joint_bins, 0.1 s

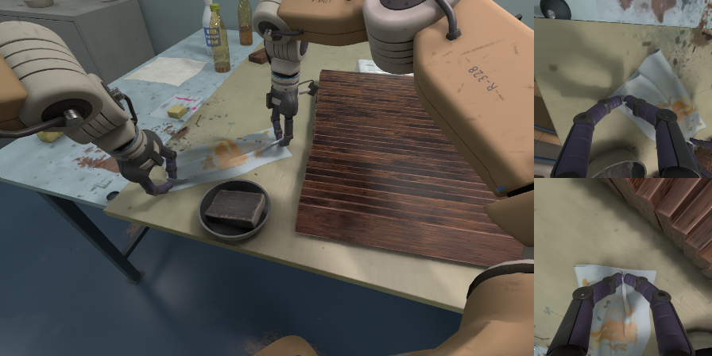R joints 118 15 -131 50 -75 37 -51, 543 -316 799, 3 0 -100, -99 10 -3, 0, tips 0 -7 146, 0 7 146. L joints 119 -11 -118 63 -52 20 -53, 531 -29 803, 29 -23 -93, 64 -68 37, 1, tips 0 9 145, 0 -8 146. Torso joints 309. Camera 120 -41 1178, 61 -34 -72, -48 -88 0

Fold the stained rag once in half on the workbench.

128 128 128 128 128 128 128 1 128 128 128 128 128 128 129 130 129 131 128 126 129 30 128 128 128 128 128 128 128
